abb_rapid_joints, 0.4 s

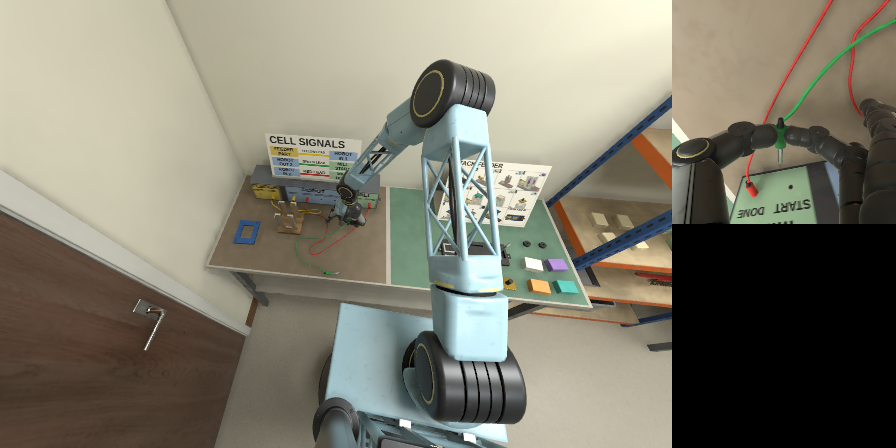R joints -8 57 22 107 -57 25 -1, 634 266 66, 7 -1 -100, 26 97 1, 5, tips 0 -19 157, 30 95 177, 0 10 159, -30 95 176. Torso joints 730. Camera 9 216 1009, 54 9 -84, 17 -98 0
MoveAbsJ [-8.1,57.3,22.3,107.2,-57.0,24.7,-1.2], vmax, fine, tool0;
g_MoveTo 5.0;
Set_thumb [0.0,-18.7,156.6];
Set_index [30.3,94.6,176.5];
Set_middle [0.0,9.6,158.9];
Set_ring [-30.3,94.9,176.1];
Set_torso [730.4];

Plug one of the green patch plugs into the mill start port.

MoveAbsJ [0.1,63.3,28.7,99.4,-60.4,30.1,-25.4], vmax, fine, tool0;
g_MoveTo 0.0;
Set_thumb [0.0,-2.5,146.7];
Set_index [30.3,94.4,176.6];
Set_middle [0.0,-17.4,139.7];
Set_ring [-30.3,95.9,176.0];
Set_torso [729.4];
